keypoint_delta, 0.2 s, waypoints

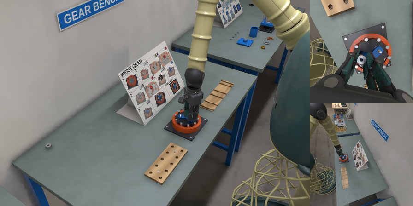R 169 926 1072, 0 100 1, -38 0 92, 22. Base. Camera 1019, 0 62 78, 100 1 0

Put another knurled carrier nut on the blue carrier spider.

R500502500497499506502499495 B500500500
